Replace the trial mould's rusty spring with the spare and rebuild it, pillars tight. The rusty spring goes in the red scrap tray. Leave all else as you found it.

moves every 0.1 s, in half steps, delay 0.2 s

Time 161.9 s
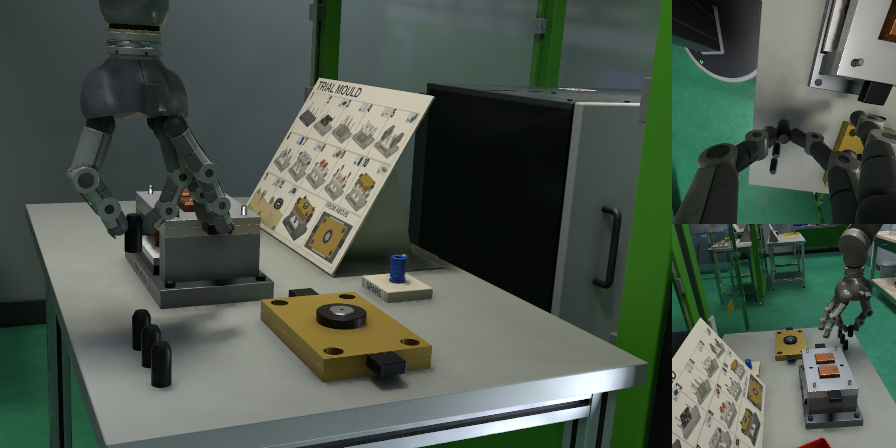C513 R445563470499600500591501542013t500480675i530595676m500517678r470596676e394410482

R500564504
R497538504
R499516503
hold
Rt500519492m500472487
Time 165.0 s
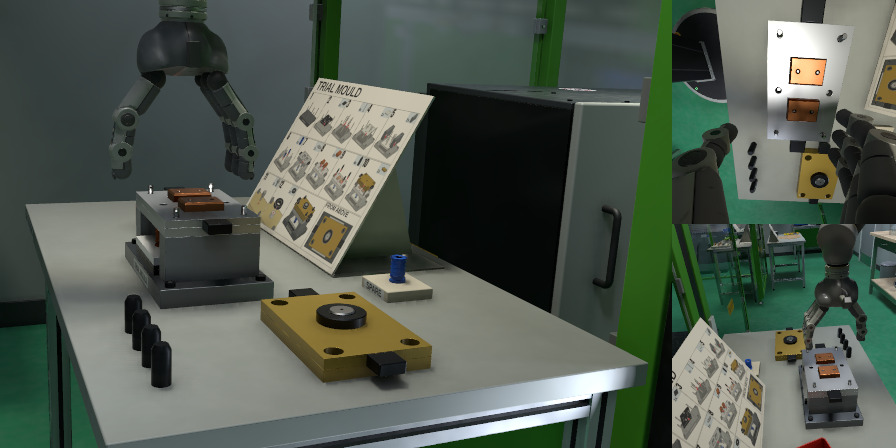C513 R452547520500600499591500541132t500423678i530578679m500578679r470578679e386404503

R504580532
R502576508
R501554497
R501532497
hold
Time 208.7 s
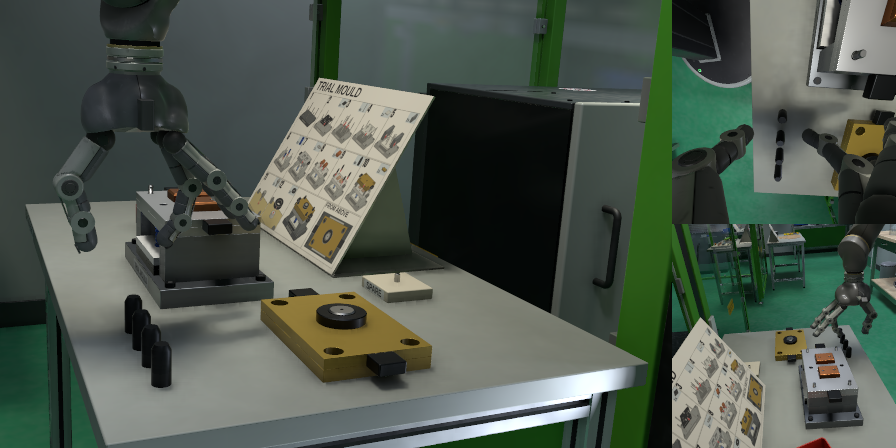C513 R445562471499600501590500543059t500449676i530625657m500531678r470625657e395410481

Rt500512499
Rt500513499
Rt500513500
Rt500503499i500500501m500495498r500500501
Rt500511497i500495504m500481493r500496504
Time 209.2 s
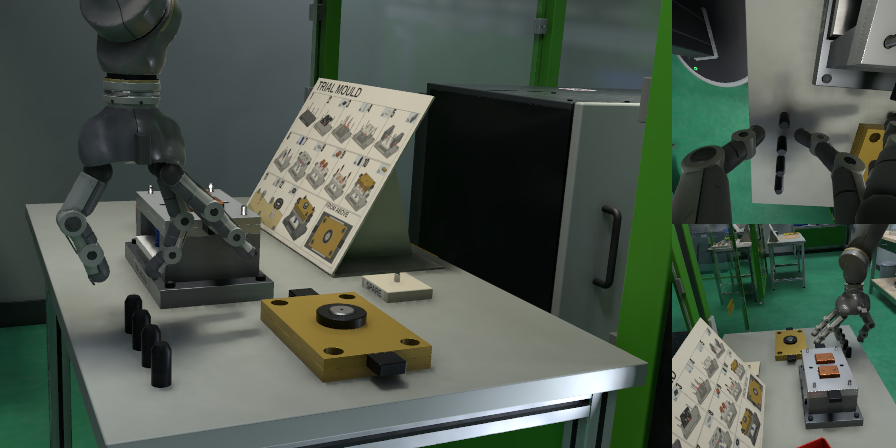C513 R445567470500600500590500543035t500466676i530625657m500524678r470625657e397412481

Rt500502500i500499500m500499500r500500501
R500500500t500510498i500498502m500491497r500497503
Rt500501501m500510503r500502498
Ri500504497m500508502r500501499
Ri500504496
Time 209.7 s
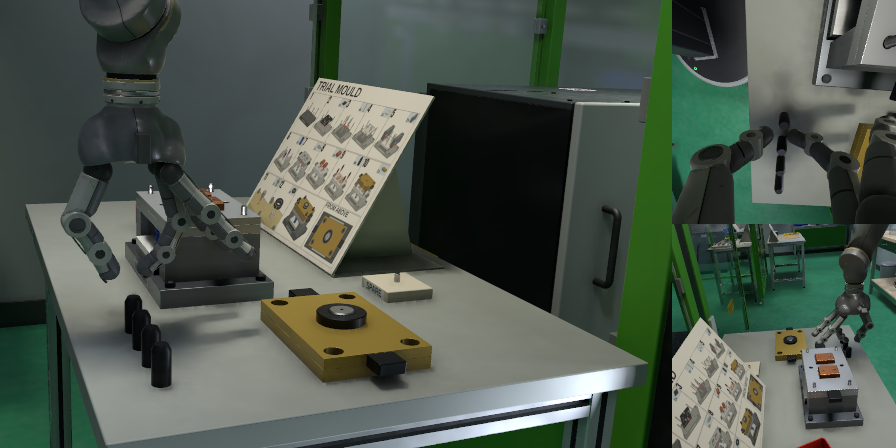C513 R445567470500600500590500543015t500476675i530620662m500514675r470623659e397412481

R503500501r500503497
Ri500504496
hold
hold
R500516500
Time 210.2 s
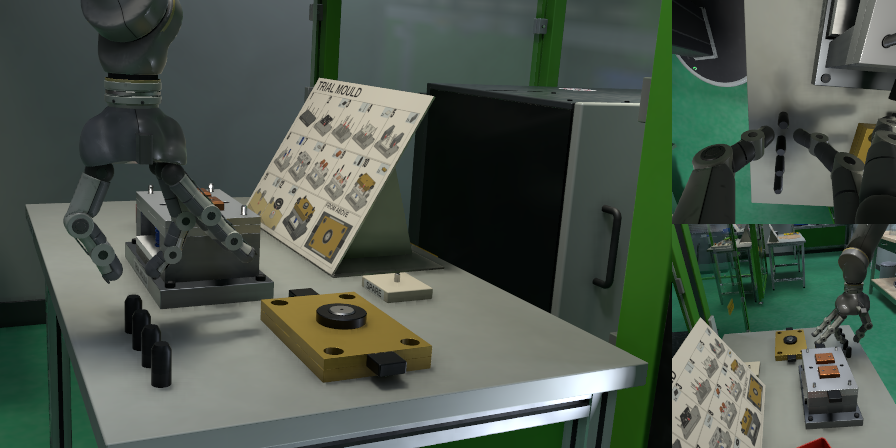C513 R446567470500600500590500543025t500475675i530621660m500523678r470623659e397412481

R501532502
R501538502
R500536500
R500530500
R500522500
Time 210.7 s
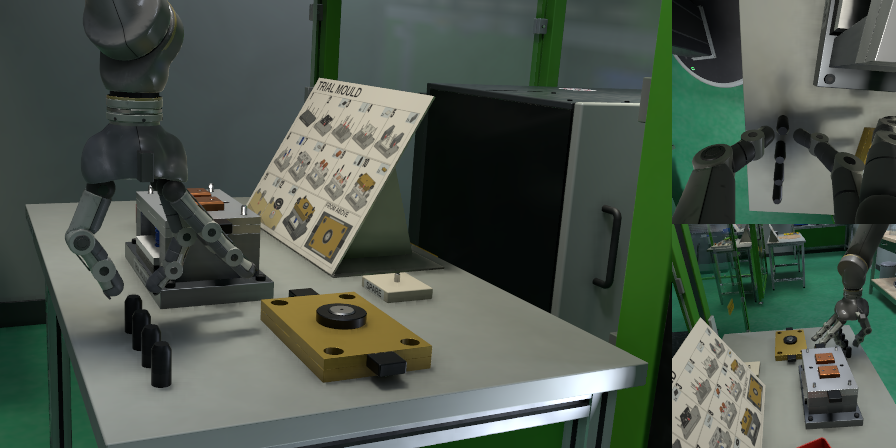C513 R446574470500600500591500542025t500475675i530621660m500523678r470622659e402417480

R500512500
hold
hold
hold
hold
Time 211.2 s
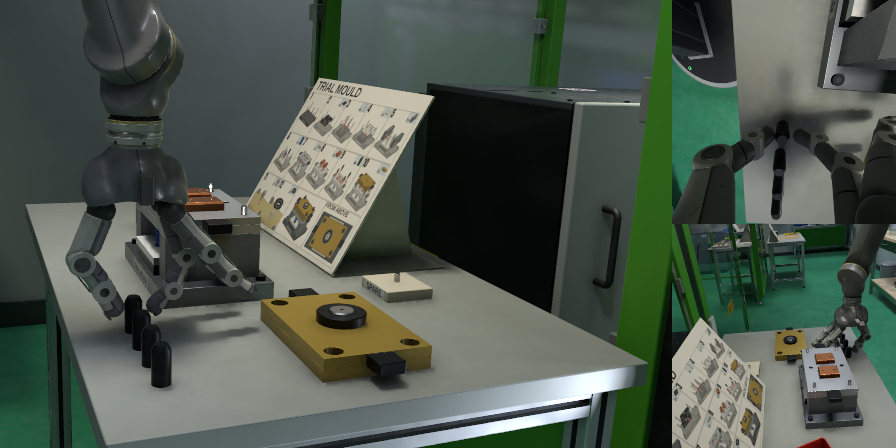C513 R446578470500600500590500543025t500475675i530621660m500523678r470622659e404419479

Rt500504500i500504497m500496500r500502498
hold
Rm500496500
R500500500500498500500t500499500m500496500
Rm500496500
R500498500t500501500m500499500
R500484500t500509497i500497503m500491496r500501499
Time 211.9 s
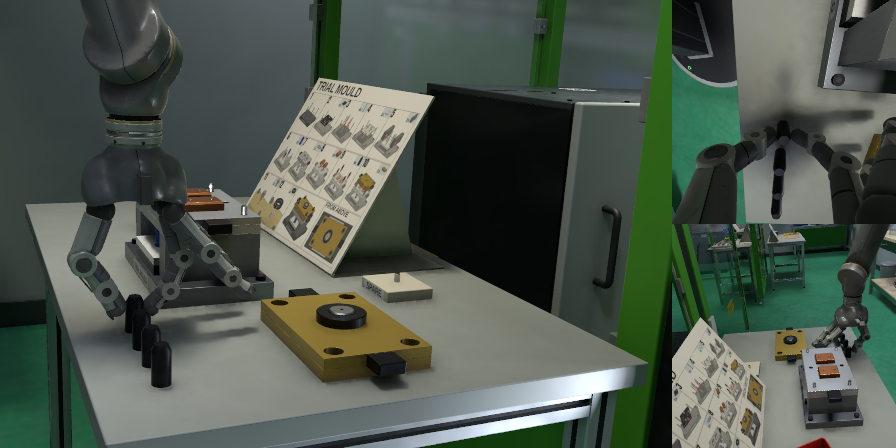C513 R446578470500600500590500543018t500477676i530625657m500518678r470621660e404419479

R498466501500502500500t500516494i500493506m500481491r500498502
R497440502t500519492i500493506m500474487r500494505
R496420505i500492506r500492506
R488404511i500492506m500474488r500492506
R477402520500498500500i500492506r500493505
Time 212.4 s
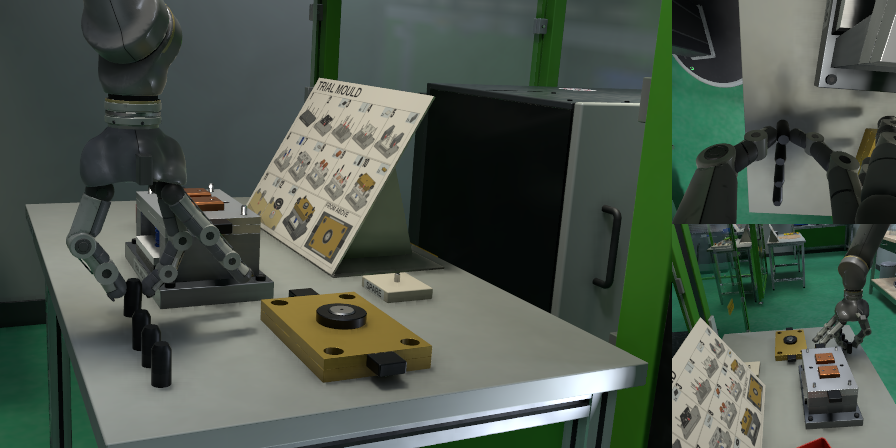C513 R445568471500600500590500543014t500480675i530618662m500517677r470618663e395411481

R466428533500490500500i500492505r500493504
R459458546501478502500i500492505r500494504
R469476559499448503500i500493504r500495503
R481482565499418503500i500492504r500494503
R488482569501400502500r500497502
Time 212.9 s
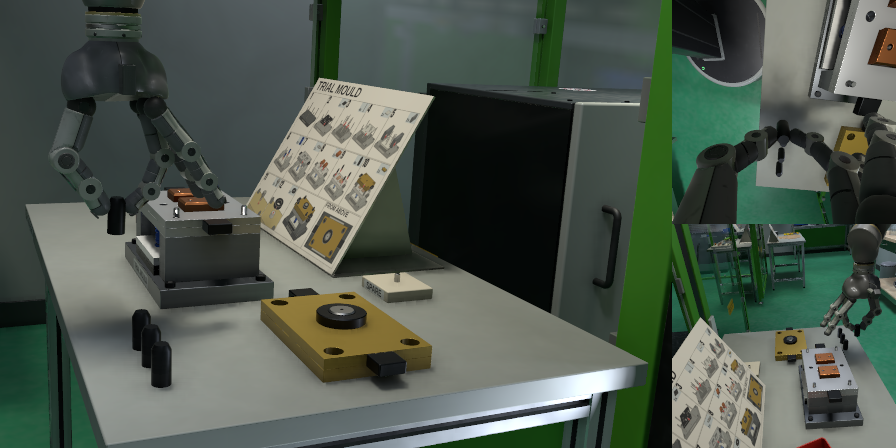C513 R437548481501600500579499561013t500480675i530605671m500516677r470606671e377400488

R490482568501394502500i500494503r500497502
R495480569500392500500i500494503r500497501
R498480570500392500500r500499500
R498482570501392502500r500499500
R499482569501392502500r500497501e496500497
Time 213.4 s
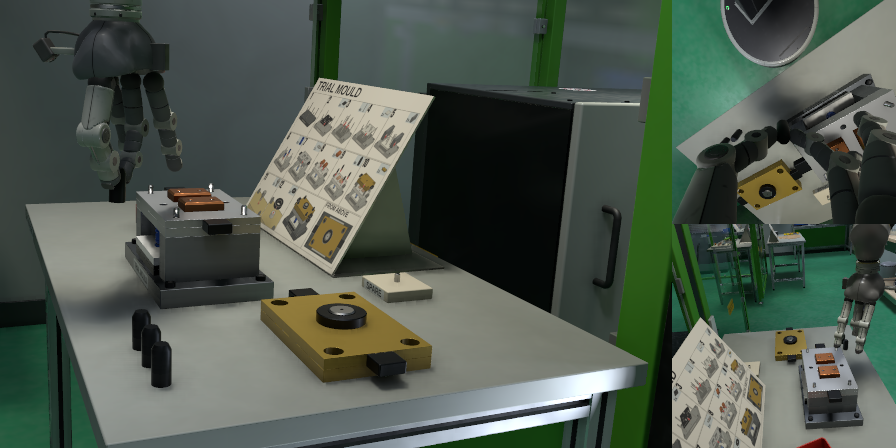C513 R435543499500600500501500600013t500480675i530597676m500516677r470600674e372397491

R502482570501392502500
R502482570503392501500r500496502
R500482571502392499500
R500486571500392500500
R500492571500392500500
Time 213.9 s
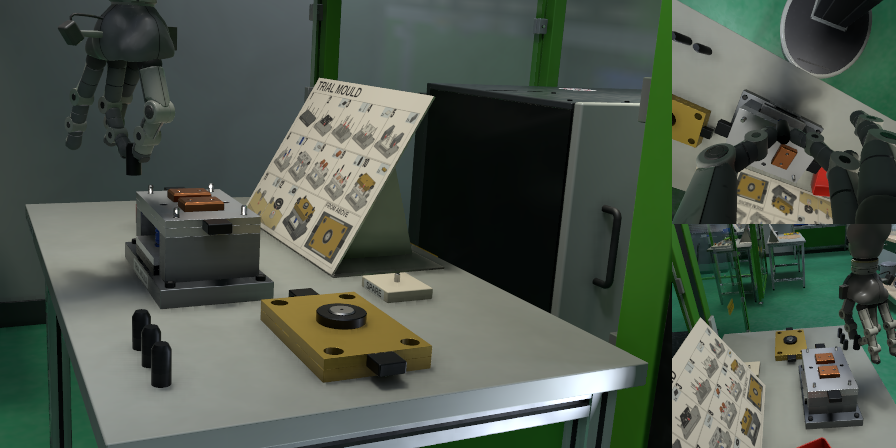C513 R435538518500600500413500550013t500480675i530595676m500516677r470597676e372398492

R502500570503400501500
R502516565501424502500e547520490
R499532556500450500500e561528487
R501538534502476499500e551526490
R501536513
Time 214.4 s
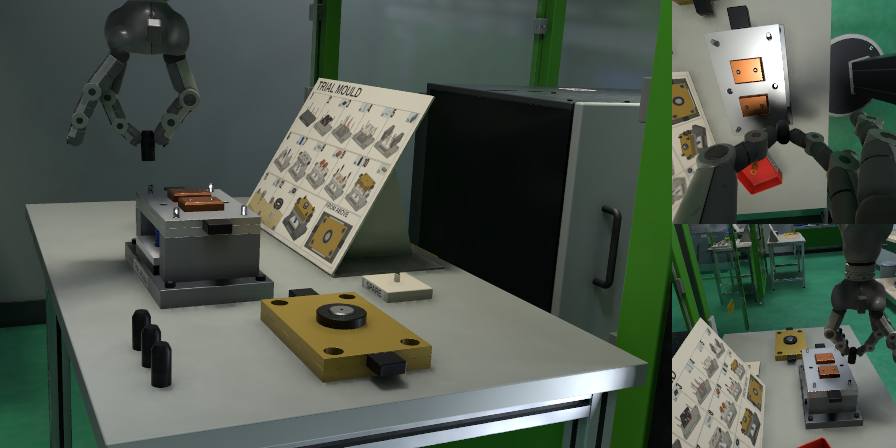C513 R435541538500600499408499461013t500480675i530595676m500516677r470596676e383402490

R498522501502500499500
hold
R500500500
hold
hold
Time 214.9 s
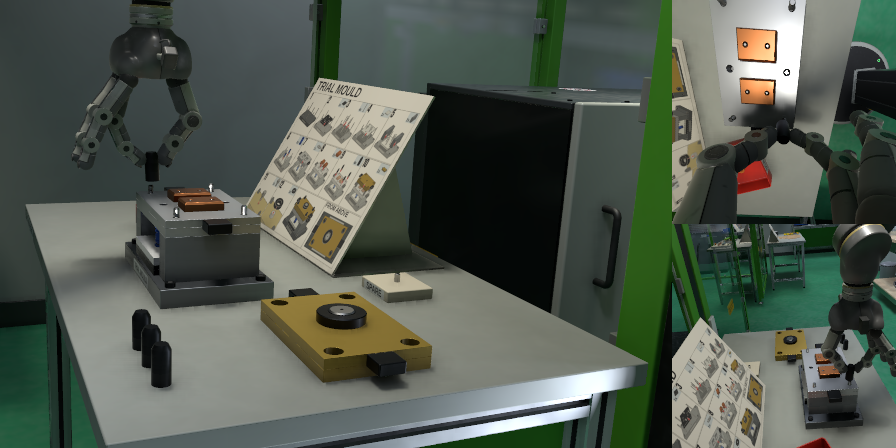C513 R435546540500600500409500458013t500480675i530595676m500516677r470596676e388405490

hold
hold
R497508499
R497518499
R497520499
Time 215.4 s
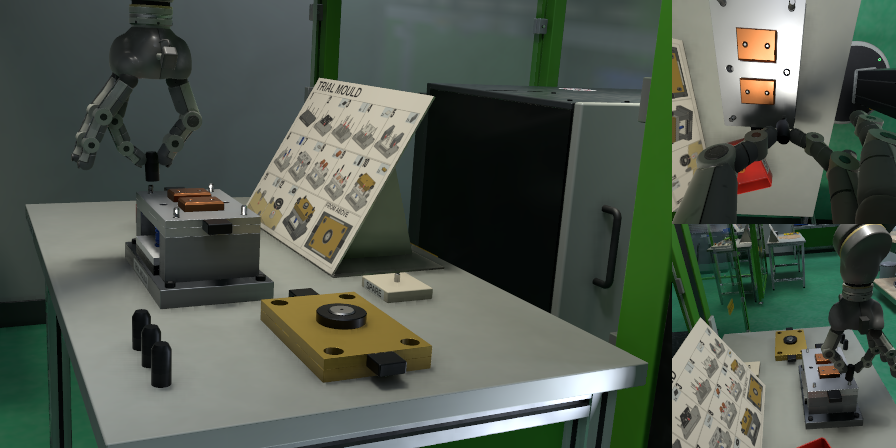C513 R434547540500600500409500459013t500480675i530595676m500516677r470596676e389405490

R500516500500502500500
R500510500500514500500
R498506501500534500500
R498506501500568500500
R498506501500596500500
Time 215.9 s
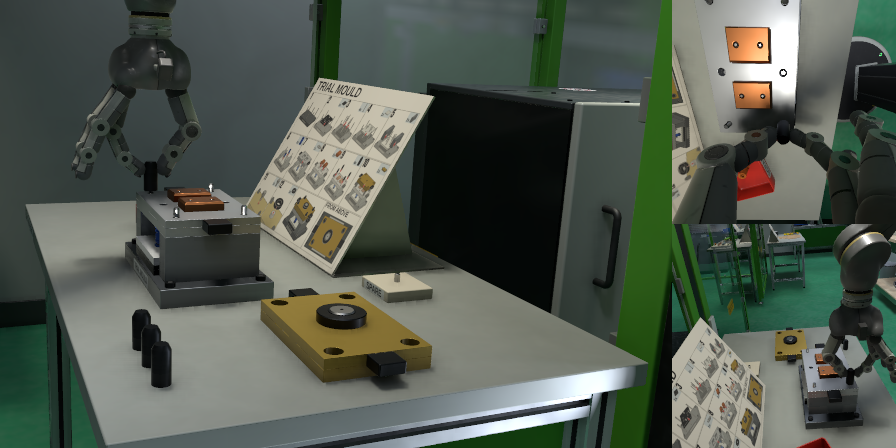C513 R434549540500600500404500470013t500480675i530595676m500516677r470596676e390406491

R498506501500608500500
R500506500500610500500
R500506500500610500500
R500506500500610500500
R500504500498610501500
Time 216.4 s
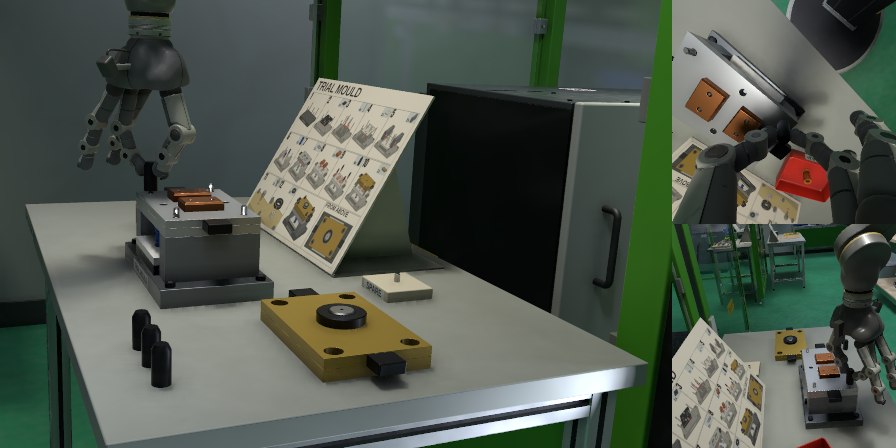C513 R434549540500600501430500571013t500480675i530595676m500516677r470596676e387404499

R500504500498610501500
R500506500500610500500
R499504498500610500500
R499504498500610500500
R499504498500610500500
